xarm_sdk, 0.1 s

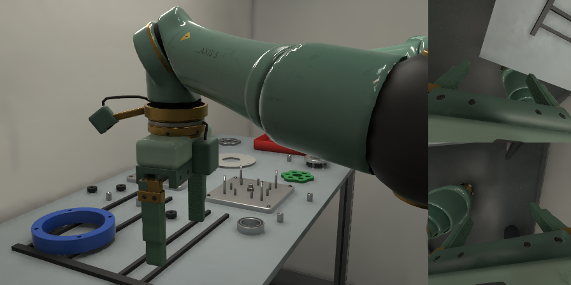R 146 -577 941, 0 0 -100, 0 -100 0, 110. L 478 358 970, 0 0 -100, 0 -100 0, 110. Base. Camera 284 803 1195, 31 -92 -24, -95 -32 0
right.set_servo_cartesian([145.9, -576.8, 940.9, 179.8, 0.0, 0.0])
right.set_gripper_position(850)
left.set_servo_cartesian([478.1, 357.9, 970.4, 179.8, -0.2, 0.0])
left.set_gripper_position(850)
base.move(0.0, 0.0, 0.0)

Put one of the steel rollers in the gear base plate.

right.set_servo_cartesian([146.8, -579.1, 939.0, 180.0, 0.1, 0.0])
left.set_servo_cartesian([479.1, 355.7, 970.6, 180.1, -0.1, 0.0])
base.move(16.3, -31.7, -1.9)
